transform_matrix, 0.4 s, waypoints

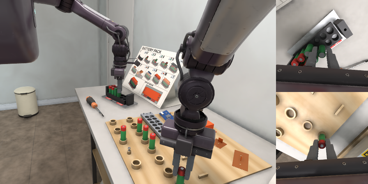R 400 -276 64, 0 0 -100, 59 -81 0, 17. L 506 309 70, 0 0 -100, -50 -87 0, 23. Base. Camera 118 -520 389, 49 81 -34, 86 -50 5
right matrix: 0.811 0.585 -0.003 0.400 0.585 -0.811 -0.003 -0.276 -0.004 0.001 -1.000 0.064; gripper: 0.017
left matrix: 0.865 -0.502 -0.003 0.506 -0.502 -0.865 0.003 0.309 -0.004 -0.001 -1.000 0.070; gripper: 0.023
base: 0.000 0.000 0.000

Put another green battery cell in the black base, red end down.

right matrix: 0.811 0.585 0.001 0.402 0.583 -0.809 0.065 -0.264 0.039 -0.053 -0.998 0.149; gripper: 0.000
left matrix: 0.868 -0.497 0.001 0.501 -0.488 -0.852 -0.190 0.281 0.095 0.165 -0.982 0.139; gripper: 0.030
